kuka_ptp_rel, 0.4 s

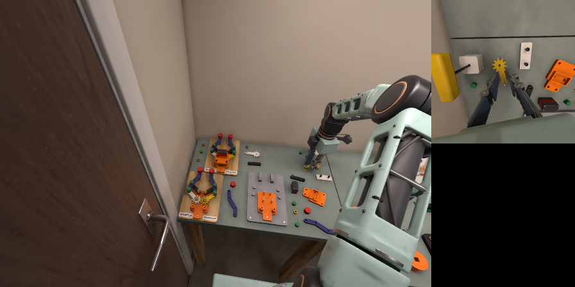R joints 28 61 18 75 -22 47 -109, 602 -181 823, 0 0 -100, -97 -25 0, 26. Torso joints 401. Base. Camera -1 146 1537, 68 10 -73, 14 -99 0

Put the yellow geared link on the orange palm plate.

PTP_REL {A1 0.00, A2 0.02, A3 0.02, A4 -0.07, A5 0.00, A6 0.08, A7 -0.04}
GRIP(8.3)
